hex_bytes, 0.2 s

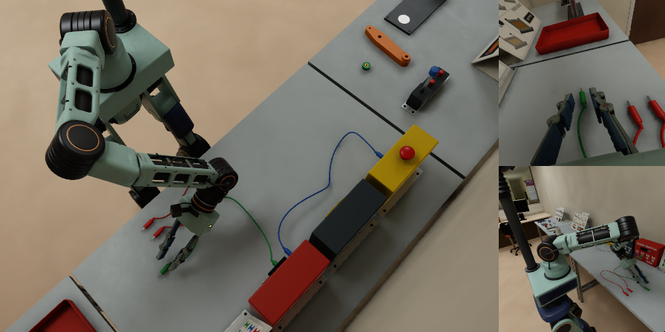R -248 1127 236, -53 59 -61, -75 -1 66, 34. Base. Camera 1174, -3 91 41, 100 3 0

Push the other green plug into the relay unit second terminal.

7C57F1896800800800C16800800800
